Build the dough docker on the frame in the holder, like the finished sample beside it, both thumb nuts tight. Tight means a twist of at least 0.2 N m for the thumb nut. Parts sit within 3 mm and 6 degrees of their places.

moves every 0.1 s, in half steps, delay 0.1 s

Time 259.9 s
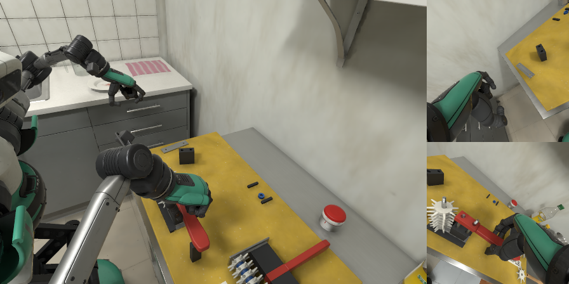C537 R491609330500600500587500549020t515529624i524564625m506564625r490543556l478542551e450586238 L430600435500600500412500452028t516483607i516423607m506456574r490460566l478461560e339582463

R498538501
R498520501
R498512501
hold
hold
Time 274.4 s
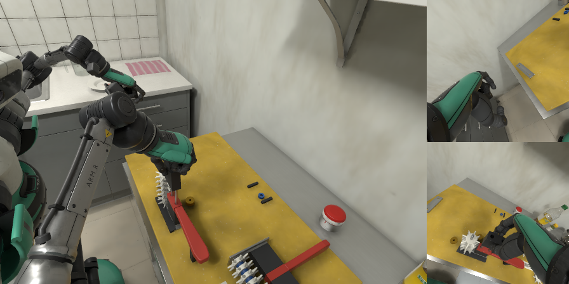C537 R481593348493599515591500542017t515530624i523561626m506562625r490542556l478542551e456572249 L430601435500600500412500452028t516483607i516423607m506456574r490460566l478461560e339582463

hold
hold
R504502498504500503500
R504502496506500504500
R504502496
R504504498
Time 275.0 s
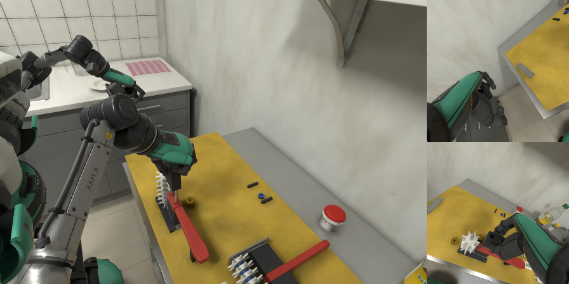C537 R481593348492598518591500542017t515530624i523561626m506562625r490542556l478542551e456573248 L430600435500600500412500452028t516483607i516423607m506456574r490460566l478461560e339582463

R504504503
R500504504
R496502502
R495500498
R496500497
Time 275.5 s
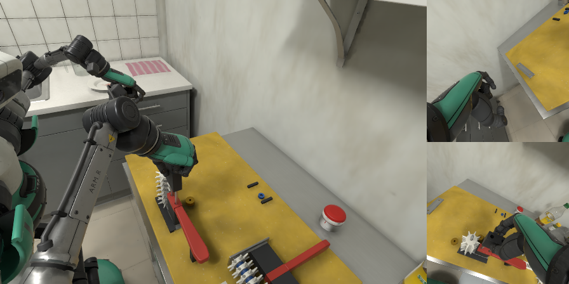C537 R482594348491598518591500542017t515530624i523561626m506562625r490542556l478542551e456574248 L431601435500600500412500452028t516483607i516423607m506456574r490460566l478461560e339582463

R498500496
R501500497
R503500496
R502500499
R498500501
